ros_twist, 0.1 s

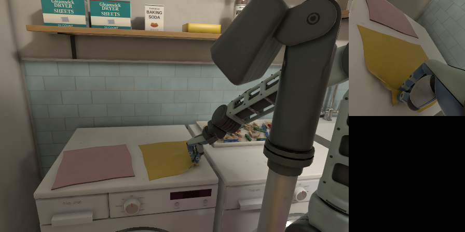R 624 178 873, 1 2 -100, 67 74 2, 0, tips 13 26 103, 17 35 103, 3 36 104, -10 38 102, -23 39 92. Camera -96 398 1294, 93 -18 -31, -18 -98 3

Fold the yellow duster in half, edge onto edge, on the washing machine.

twist: {linear: {x: 0.054, y: 0.013, z: 0.096}, angular: {x: -0.14, y: 0.12, z: -0.67}}
gripper: {position: 0.000}
thumb: {thumb_x: 0.000, thumb_y: 0.000, thumb_z: 0.000}
index: {index_x: 0.000, index_y: 0.000, index_z: 0.000}
middle: {middle_x: 0.000, middle_y: 0.000, middle_z: 0.000}
ring: {ring_x: 0.000, ring_y: 0.000, ring_z: 0.000}
little: {little_x: 0.000, little_y: 0.000, little_z: 0.000}
